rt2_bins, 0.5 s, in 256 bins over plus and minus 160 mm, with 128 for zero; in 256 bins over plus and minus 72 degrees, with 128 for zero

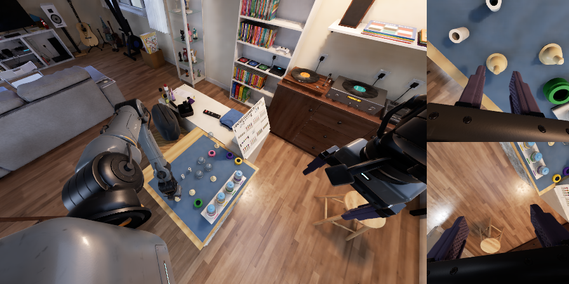R 461 47 1424, 0 0 -100, 0 100 0, 94. L 85 380 840, 0 0 -100, 92 -40 0, 38. Base. Camera 191 66 1738, 25 53 -81, 91 -42 0

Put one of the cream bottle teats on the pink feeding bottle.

0 128 128 128 128 128 128 0 127 130 119 128 128 128 151 128 128 128
